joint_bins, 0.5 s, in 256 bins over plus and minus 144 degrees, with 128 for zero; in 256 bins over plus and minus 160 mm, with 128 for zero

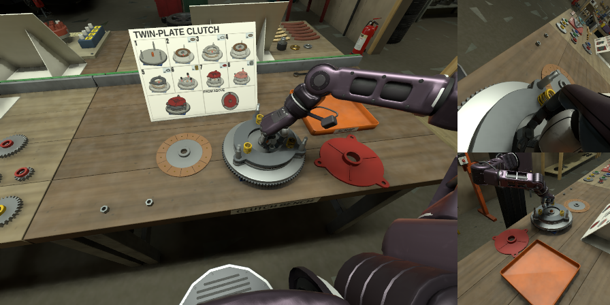R joints 110 67 -117 109 120 -58 -54, 423 -214 943, -1 -9 -100, 10 99 -9, 5, tips 14 27 104, 13 52 105, 5 38 53, -8 35 47, -18 35 43. Torso joints 627. Base. Head -13 52. Camera 124 -20 1341, 60 -14 -79, -23 -97 0

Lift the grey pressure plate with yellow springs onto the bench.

127 128 128 127 128 129 127 0 128 128 128 128 128 128 128 128 128 128 128 128 128 128 128 128 128 128 128 128 128
